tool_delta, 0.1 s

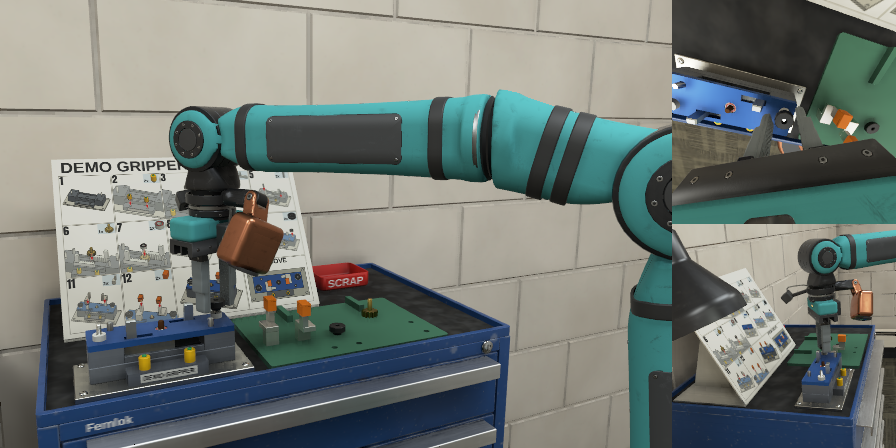R -167 247 769, 0 100 0, 60 0 80, 33. Camera 323, 0 18 98, 100 -1 0

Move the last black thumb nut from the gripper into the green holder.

R500501499500500544500
